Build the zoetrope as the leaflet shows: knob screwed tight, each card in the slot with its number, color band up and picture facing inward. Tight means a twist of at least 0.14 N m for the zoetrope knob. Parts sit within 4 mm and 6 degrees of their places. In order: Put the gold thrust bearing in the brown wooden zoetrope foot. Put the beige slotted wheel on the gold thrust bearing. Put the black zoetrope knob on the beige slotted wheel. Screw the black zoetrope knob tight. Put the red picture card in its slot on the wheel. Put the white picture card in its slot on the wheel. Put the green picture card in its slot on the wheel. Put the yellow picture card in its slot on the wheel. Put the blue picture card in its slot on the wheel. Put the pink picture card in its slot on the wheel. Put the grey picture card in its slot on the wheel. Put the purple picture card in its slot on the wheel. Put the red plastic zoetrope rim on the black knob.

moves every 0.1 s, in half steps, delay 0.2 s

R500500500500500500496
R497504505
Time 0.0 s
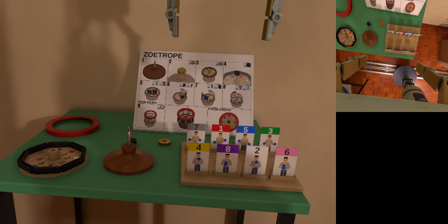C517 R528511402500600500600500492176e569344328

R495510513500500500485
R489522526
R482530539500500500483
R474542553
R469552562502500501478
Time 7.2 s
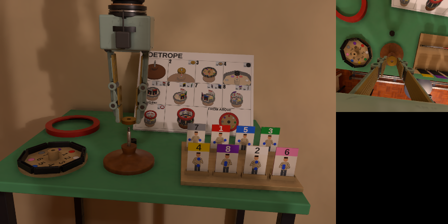C517 R477562426501600500600499492038e525389364

hold
hold
hold
R502502501
R502506501
R502510501
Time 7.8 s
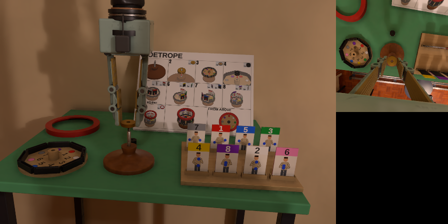C517 R477563426500600500600500492038e525390364

R501514502
R499514502
R500514500
R500510500
R500508500
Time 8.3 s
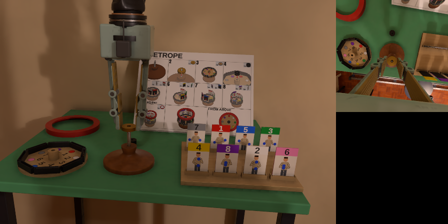C517 R477566427500600500600500492038e524392366

hold
hold
hold
R498502499
hold
R501504498
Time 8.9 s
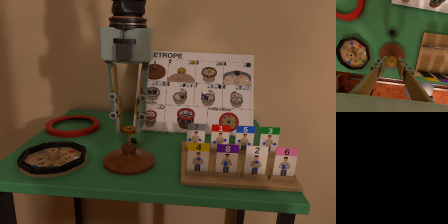C517 R477567427500600500600500492038e524393366

R501504498
R500506500
R500508500
R500510500
R500510500
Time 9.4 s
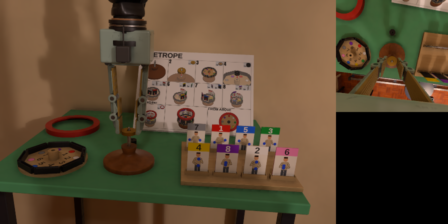C517 R477569426500600500600500492038e523394367

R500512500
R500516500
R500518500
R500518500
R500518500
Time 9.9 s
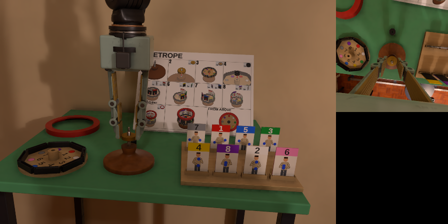C517 R477573426500600500600500492038e522396368

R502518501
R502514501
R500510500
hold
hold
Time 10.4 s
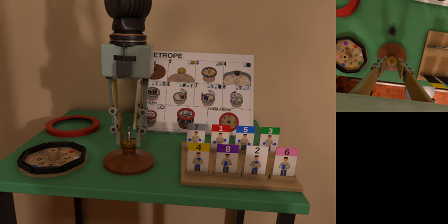C517 R477577426500600500600500492038e521399370

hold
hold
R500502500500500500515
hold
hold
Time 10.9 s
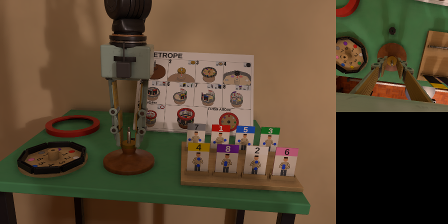C517 R477577426500600500600500492038e521399370

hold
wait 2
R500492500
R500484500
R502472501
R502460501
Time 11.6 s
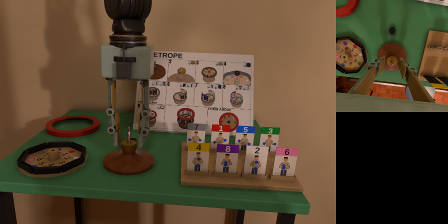C517 R477576426500600500600500492052e522398369

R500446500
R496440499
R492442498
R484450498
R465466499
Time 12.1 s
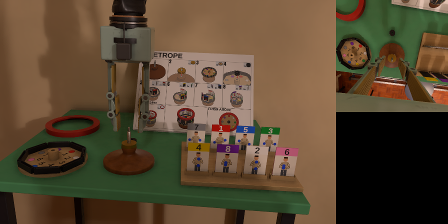C517 R477563426500600500600500492052e525389364

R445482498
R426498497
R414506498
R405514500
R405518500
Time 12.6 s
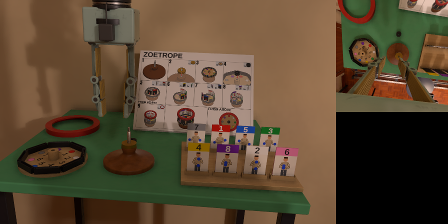C517 R466557426500600500600500492052e521390361

R404518502
R404516502
R411520500
R424524499
R442532499
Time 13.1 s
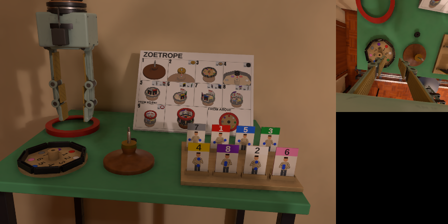C517 R437561426502600499600498492052e503408360

R461538500
R479546501
R494550500
R500548500
R502540499
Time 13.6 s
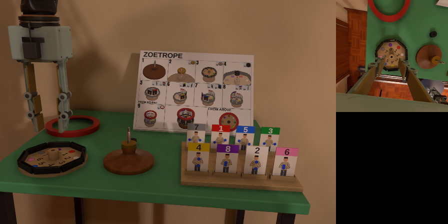C517 R426571426502600499600498492052e496419361

R500526500
R499516502
hold
hold
hold
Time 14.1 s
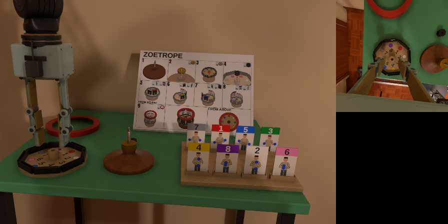C517 R426579426500600500600499492052e495423363

hold
R500506500
R502510501500500500495
R502520499
R502526499500500500492
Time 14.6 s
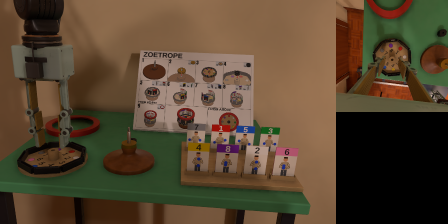C517 R426580426500600500600500492052e495423363

R500530500
R499528502
R500520500
R500512500
R500506500
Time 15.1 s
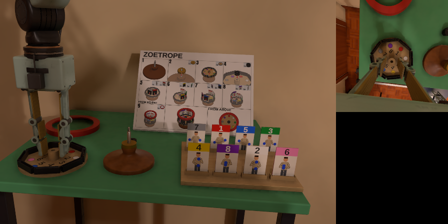C517 R426586426500600500600499492044e493427364

R500502500
hold
hold
R500500500500500500474
hold
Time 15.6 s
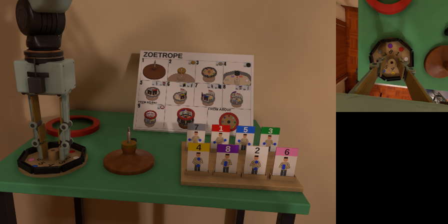C517 R426588426500600500600500492044e493428364

hold
hold
hold
hold
hold
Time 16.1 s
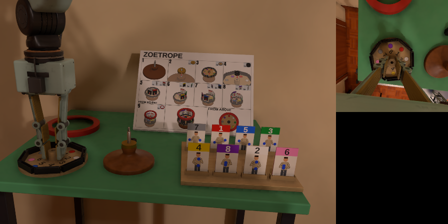C517 R426588426500600500600500492026e493428364

hold
R500494500
R500486500
R500472500
R500460500
R504448501
R510440501
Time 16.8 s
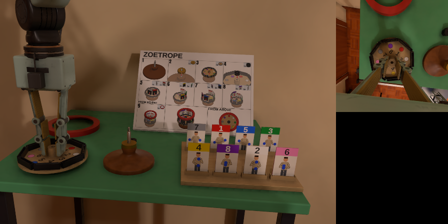C517 R426583426500600500600500492026e494424363

R523438500
R533438498
R544438499
R549440500
R553444501
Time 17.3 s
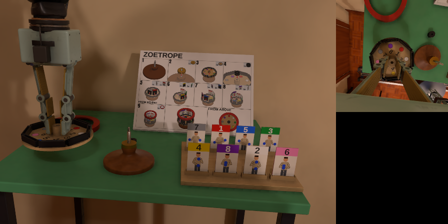C517 R433566425499600501600501492026e502410360

R553452501
R557466502
R562480502
R568492501
R568496499
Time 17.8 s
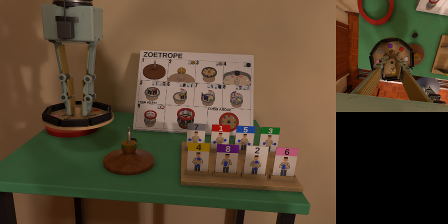C517 R447556426499600501600501492026e510398359

R568498501
R570498502
R567498503
R564500502
R553504501
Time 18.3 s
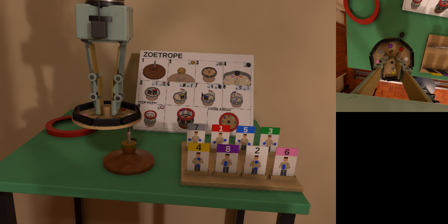C517 R467555426499600500600501492026e522389361

R541510500
R525514500
R513516499
R504518499
R502516501
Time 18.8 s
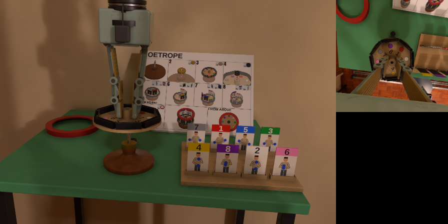C517 R477558426500600500600500492026e526387363

R500510500
R500506500
hold
hold
hold
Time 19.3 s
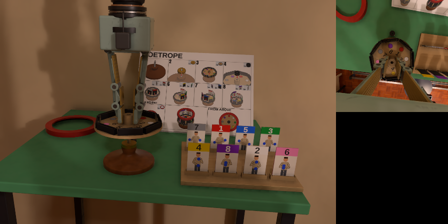C517 R477561426500600500600500492026e526389364

R500500500
R502504501
R501508502
R499508502
R500510500
R502510499
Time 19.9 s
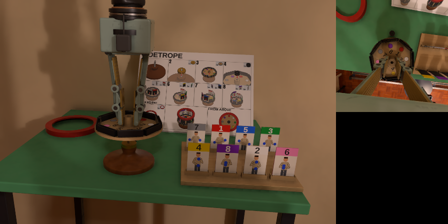C517 R477563427500600500600500492026e525390365

R500510500
R500508500
R500510500
R501510498
R500508500
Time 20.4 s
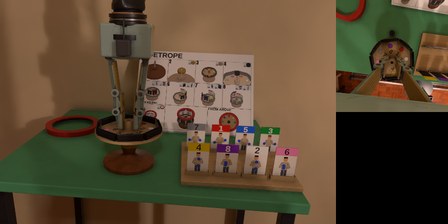C517 R477566427500600500600500492026e524392366

R500504500
R500502500
hold
hold
R500502500
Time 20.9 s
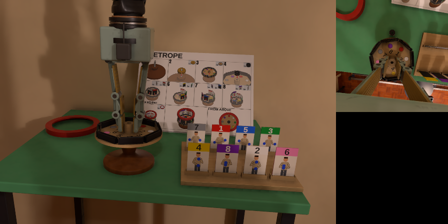C517 R477567427500600500600500492026e524393366

R500506500
R500512500
R500514500
R500514500
R500512500
R499514502
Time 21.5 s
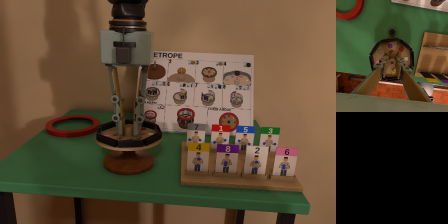C517 R477570427500600500600500492026e523395367

R500514500
R500512500
R500508500
hold
hold
